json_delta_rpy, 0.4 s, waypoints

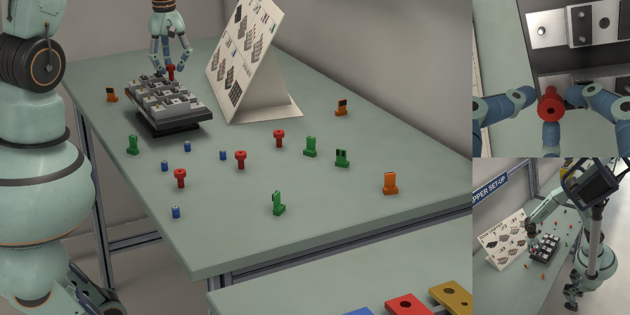R 350 207 111, 0 0 -100, -79 62 0, 32, tips 0 -24 146, 21 12 147, -21 12 146. Base. Camera -180 -1578 724, 33 84 -43, 92 -39 -6

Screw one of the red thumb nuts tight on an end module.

{"arm": {"position": {"x": -0.2, "y": 0.0, "z": 0.1}, "rotation": {"roll": 0.1, "pitch": 0.1, "yaw": 49.3}, "grip": 0.17, "thumb": {"thumb_x": 0.0, "thumb_y": 4.0, "thumb_z": 0.0}, "index": {"index_x": -3.8, "index_y": -2.0, "index_z": 0.0}, "middle": {"middle_x": 4.0, "middle_y": -2.0, "middle_z": 0.0}}, "base": {"forward": -0.1, "left": -0.2, "turn_left": 0.0}}
